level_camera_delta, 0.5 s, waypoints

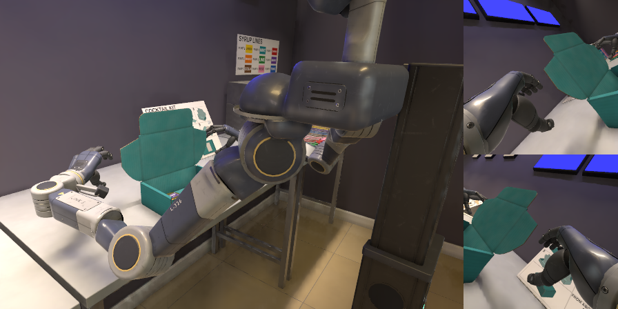R -67 342 1189, -82 55 -15, -54 -84 -9, 70, tips 15 4 124, 21 89 126, 4 89 125, -12 90 121, -28 92 108. L -377 342 840, 5 55 83, -3 83 -55, 70, tips 15 -4 124, 21 -90 126, 4 -89 125, -13 -90 122, -27 -89 109. Base. Camera 1368, 1 31 95, 100 -4 0

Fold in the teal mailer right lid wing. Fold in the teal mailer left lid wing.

R480500485499500511501t500500500i500501500l500500500 L512500519513500500499t500500500i500500500m500500500r500500500l499497499 B500500500
